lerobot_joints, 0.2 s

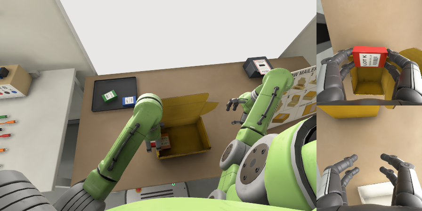R joints 42 -28 87 46 64 -143 16, 370 -412 849, 0 17 -99, 100 1 0, 53, tips 18 -34 147, 18 35 146, -18 35 146, -18 -35 147. L joints -42 -48 87 72 57 -144 -79, 307 -11 867, -1 0 -100, 100 3 -1, 70, tips 19 44 147, 18 -42 147, -18 -42 147, -18 44 147. Torso joints 679. Base. Camera 98 -10 1508, 49 -7 -87, -13 -99 0
{"right_j1.pos": 41.6, "right_j2.pos": -28.4, "right_j3.pos": 86.6, "right_j4.pos": 45.7, "right_j5.pos": 63.9, "right_j6.pos": -142.8, "right_j7.pos": 16.3, "right_grip.pos": 42, "right_thumb_x.pos": 18.1, "right_thumb_y.pos": -34.4, "right_thumb_z.pos": 146.8, "right_index_x.pos": 18.4, "right_index_y.pos": 34.7, "right_index_z.pos": 146.3, "right_middle_x.pos": -18.4, "right_middle_y.pos": 34.6, "right_middle_z.pos": 146.5, "right_ring_x.pos": -18.4, "right_ring_y.pos": -34.7, "right_ring_z.pos": 146.7, "left_j1.pos": -42.2, "left_j2.pos": -47.9, "left_j3.pos": 87.1, "left_j4.pos": 71.6, "left_j5.pos": 57.4, "left_j6.pos": -143.9, "left_j7.pos": -78.7, "left_grip.pos": 56, "left_thumb_x.pos": 18.6, "left_thumb_y.pos": 44.3, "left_thumb_z.pos": 146.6, "left_index_x.pos": 18.4, "left_index_y.pos": -42.2, "left_index_z.pos": 146.6, "left_middle_x.pos": -18.4, "left_middle_y.pos": -42.3, "left_middle_z.pos": 146.6, "left_ring_x.pos": -18.4, "left_ring_y.pos": 43.7, "left_ring_z.pos": 146.7, "t1.pos": 678.6, "forward.pos": 0.0, "left.pos": 0.0, "turn_left.pos": 0.0}

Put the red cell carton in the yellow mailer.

{"right_j1.pos": 41.6, "right_j2.pos": -28.3, "right_j3.pos": 86.6, "right_j4.pos": 45.7, "right_j5.pos": 63.9, "right_j6.pos": -142.9, "right_j7.pos": 16.3, "right_grip.pos": 42, "right_thumb_x.pos": 18.1, "right_thumb_y.pos": -34.9, "right_thumb_z.pos": 146.7, "right_index_x.pos": 18.4, "right_index_y.pos": 35.1, "right_index_z.pos": 146.3, "right_middle_x.pos": -18.4, "right_middle_y.pos": 34.6, "right_middle_z.pos": 146.4, "right_ring_x.pos": -18.4, "right_ring_y.pos": -35.1, "right_ring_z.pos": 146.7, "left_j1.pos": -43.8, "left_j2.pos": -42.3, "left_j3.pos": 82.2, "left_j4.pos": 72.2, "left_j5.pos": 56.5, "left_j6.pos": -135.5, "left_j7.pos": -81.6, "left_grip.pos": 44, "left_thumb_x.pos": 18.6, "left_thumb_y.pos": 34.8, "left_thumb_z.pos": 145.7, "left_index_x.pos": 18.4, "left_index_y.pos": -26.2, "left_index_z.pos": 144.6, "left_middle_x.pos": -18.4, "left_middle_y.pos": -25.8, "left_middle_z.pos": 144.6, "left_ring_x.pos": -18.4, "left_ring_y.pos": 24.2, "left_ring_z.pos": 143.7, "t1.pos": 678.6, "forward.pos": -0.2, "left.pos": -0.1, "turn_left.pos": 0.0}
